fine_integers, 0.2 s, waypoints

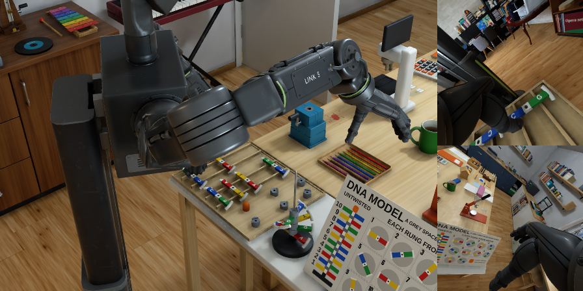R 461 -273 607, 0 0 -100, 100 0 0, 81, tips 13 -10 103, 18 89 104, 3 89 105, -11 90 102, -24 88 86. L 187 389 57, -5 9 -99, 88 47 0, 26, tips 13 -12 104, 13 -66 105, 5 -36 62, -8 -33 55, -18 -33 50. Base. Camera 28 -1148 1266, 12 80 -58, 98 -18 -4
46128,-27341,60747,-22191,-22206,18,8060,1256,-1028,10332,1775,8899,10427,331,8948,10526,-1054,8990,10218,-2366,8784,8576,18709,38939,5666,-15663,-26180,-791,2616,1270,-1249,10428,1264,-6617,10532,478,-3633,6192,-804,-3350,5531,-1761,-3320,5032,0,0,0

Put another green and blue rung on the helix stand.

46097,-27327,60761,-22195,-22209,17,8060,1253,-1026,10332,1776,8898,10428,330,8947,10526,-1056,8989,10218,-2368,8783,8577,18709,38920,5288,-15657,-26170,-810,2448,1273,-1488,10428,1264,-6367,10531,526,-3628,6123,-805,-3357,5477,-1743,-3321,5047,4,-9,-2
